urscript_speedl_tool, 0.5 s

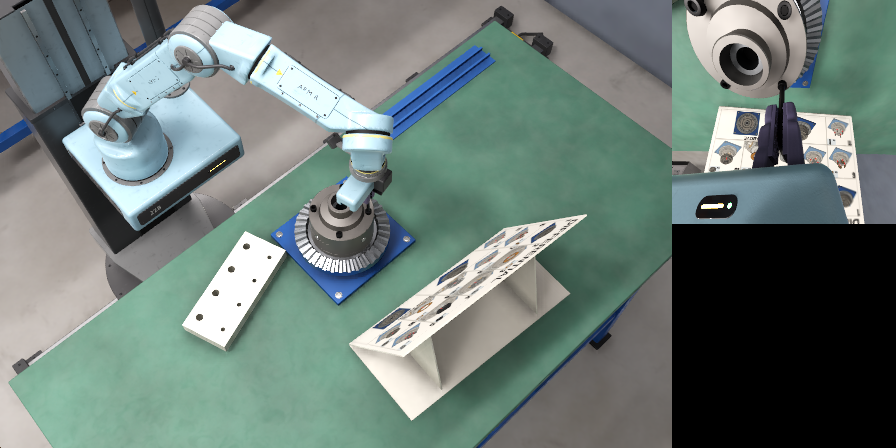R 14 1268 784, 0 100 0, 56 0 83, 5. Base. Camera 1453, -3 87 49, 100 4 0

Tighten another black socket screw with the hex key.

speedl(in_tool([-0.002, -0.001, 0.006, 0.00, 0.01, 0.90]), a=5)
rq_move(255)
set_base([0.000, 0.000, 0.000])
